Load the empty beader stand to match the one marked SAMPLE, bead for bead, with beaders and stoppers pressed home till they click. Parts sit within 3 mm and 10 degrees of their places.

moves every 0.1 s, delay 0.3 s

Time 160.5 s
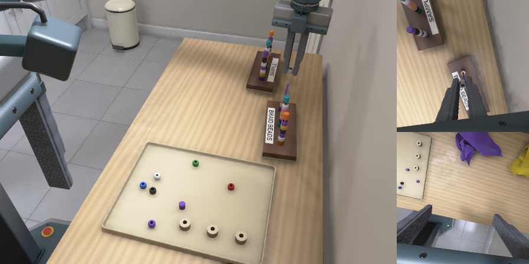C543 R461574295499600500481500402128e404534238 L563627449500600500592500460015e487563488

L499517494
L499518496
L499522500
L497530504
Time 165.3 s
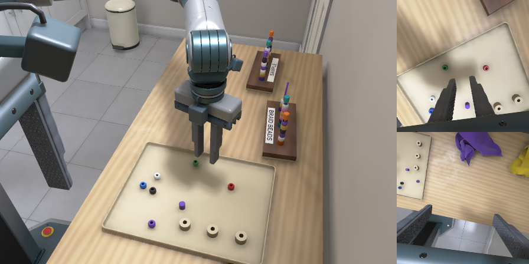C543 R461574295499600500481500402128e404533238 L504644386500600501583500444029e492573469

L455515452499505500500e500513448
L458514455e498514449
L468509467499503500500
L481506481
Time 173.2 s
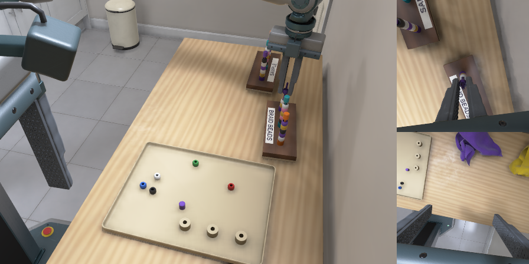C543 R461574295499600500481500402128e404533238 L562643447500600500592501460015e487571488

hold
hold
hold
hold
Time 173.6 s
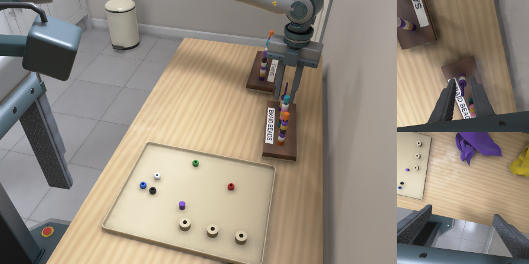C543 R461574295499600500481500402128e404533238 L562648447499600500592501460029e487574487

L498492501
L498483501
L498465500
L497452498
L487451491500501500500
L475463483500502500500
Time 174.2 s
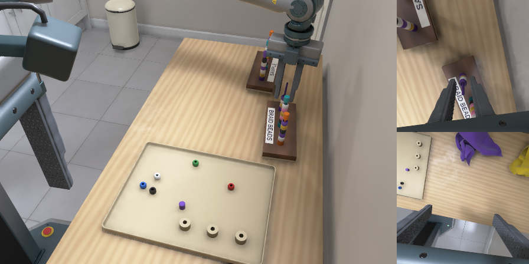C543 R461574295499600500481500402128e403533238 L562646447499600500592501460029e487573488

L461485474500503500500
L451503468500504500500e493501515
L446514463500505500500e494506513
L444517461500505501500e497507507
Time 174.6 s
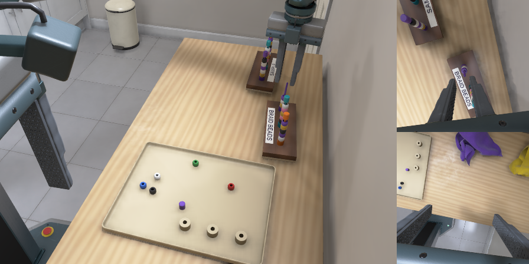C543 R461574295499600500481500402128e403533238 L558630444500600500591500459029e486565490

L443518460499505501500
L443519461499505501500
L443520462499505501500
L444520462499505501500
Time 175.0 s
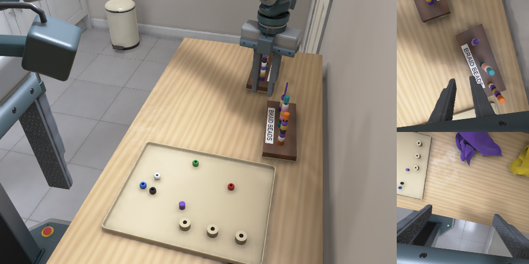C543 R461573295499600500481500402128e404533238 L540633432501600501589500454029e484566496

L444521461499505501500
L444520461500505501500
L445518461500505501500
L446517461500505501500
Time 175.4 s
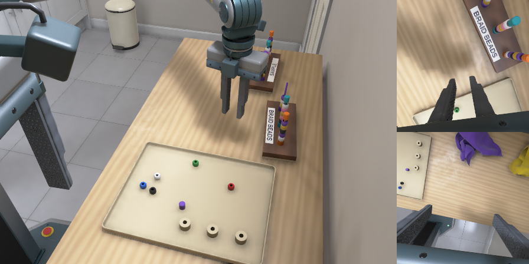C543 R461574295499600500481500402128e404533238 L521640419501600501586499449029e484569496

L446516461499505501500e511510469
L446516461499505501500e511511467
L445516462499505501500
L447515464500505501500
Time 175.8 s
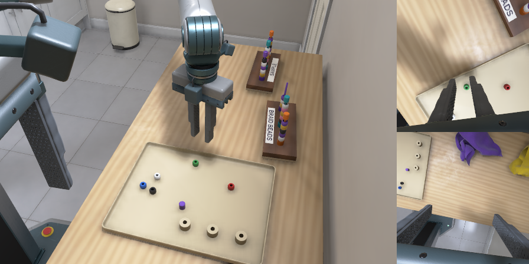C543 R461574295499600500481500402128e404533238 L501647405501600501583500444029e487574488

L461510474500504500500
L477506485
L491502495
hold
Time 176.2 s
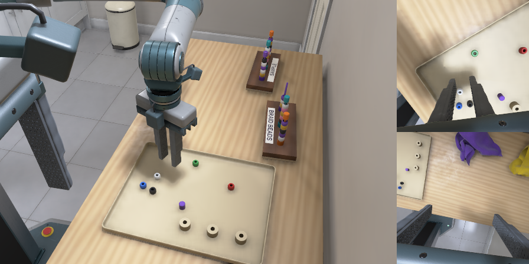C543 R461574295499600500481500402128e404533238 L482653392500600500579500439029e490578476

hold
hold
hold
hold
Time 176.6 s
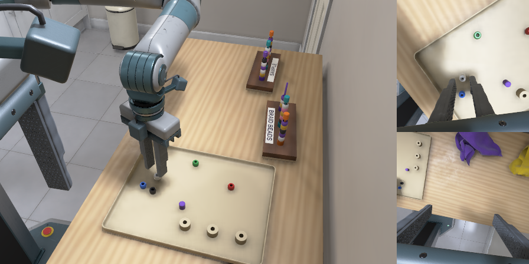C543 R461574295499600500481500402128e404533238 L477654388500600501578500437029e491580471

L499499501
hold
L500499502
hold
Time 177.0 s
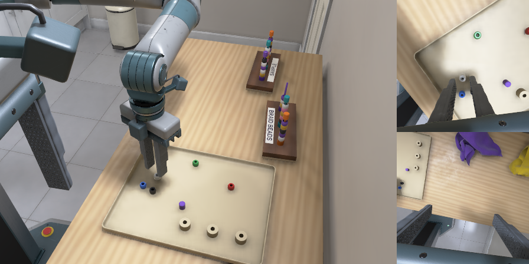C543 R461574295499600500481500402128e404533238 L477654388500600500578500437029e491580471

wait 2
L499505501
L499512501
L499517501
L499518501
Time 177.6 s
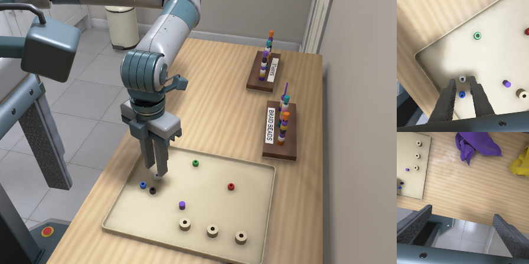C543 R461574295499600500481500402128e404533238 L477654388500600500578500437029e491580471

L500514501
L499509501
L499504501
hold
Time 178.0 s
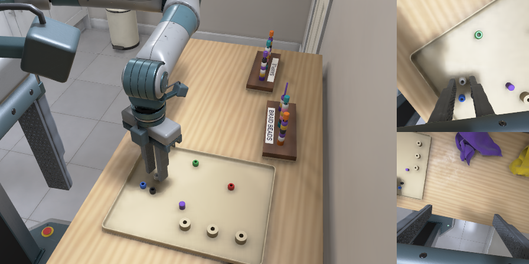C543 R461574295499600500481500402128e404533238 L477659388500600500578500437029e491583471

hold
L499499501500500500471
hold
hold
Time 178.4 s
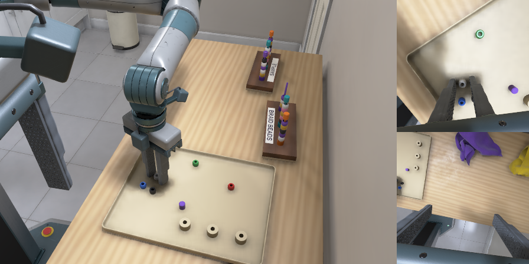C543 R461574295499600500481500402128e404533238 L477662388500600501578500437029e490585471

hold
hold
hold
hold
hold
